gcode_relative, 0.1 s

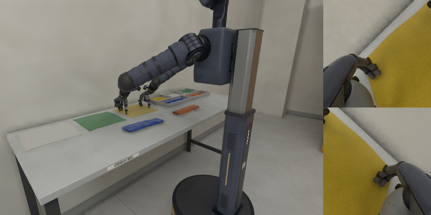R 607 51 815, 2 0 -100, 99 11 2, 67, tips 15 1 124, 24 83 125, 6 83 125, -10 40 66, -22 39 59. L 616 249 815, 2 0 -100, -99 17 -2, 68, tips 16 0 124, 24 -83 125, 7 -83 125, -10 -40 66, -21 -39 60. Base. Camera -443 955 1211, 66 -69 -29, -72 -69 0

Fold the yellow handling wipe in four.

T1 G91 G1 X0.5 Y0.0 Z-1.0 A-0.1 B1.0 C0.0 S51.4
T1 M100 (thumb) -0.3 8.5 0.3
T1 M100 (index) 0.0 -4.0 0.0
T1 M100 (middle) 0.0 -3.9 0.0
T1 M100 (ring) 0.0 0.0 -2.0
T1 M100 (little) 0.8 0.0 -1.8
T2 G91 G1 X0.2 Y-0.8 Z-1.1 A0.1 B0.7 C0.0 S60.3
T2 M100 (thumb) 0.0 -1.1 1.0
T2 M100 (index) 0.0 2.7 0.0
T2 M100 (middle) 0.1 2.9 0.0
